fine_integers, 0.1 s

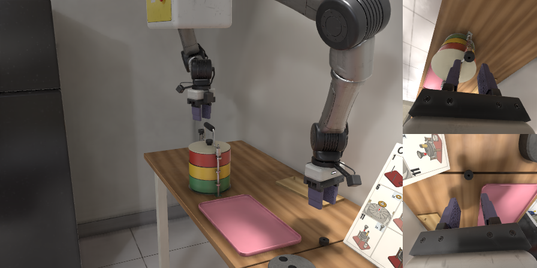R 211 -434 124, 0 0 -100, -98 -18 0, 42. L 94 112 247, 0 0 -100, 93 36 0, 36. Base. Camera -415 -1140 562, 36 89 -27, 93 -38 -1
21082,-43433,12448,24152,-20090,-28,4217,9442,11237,24678,-17745,-25878,-24,3556,0,0,0

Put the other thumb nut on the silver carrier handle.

21310,-44662,8289,24198,-20006,-57,4217,9431,11259,24679,-17743,-25875,-18,3556,-4,-3,0
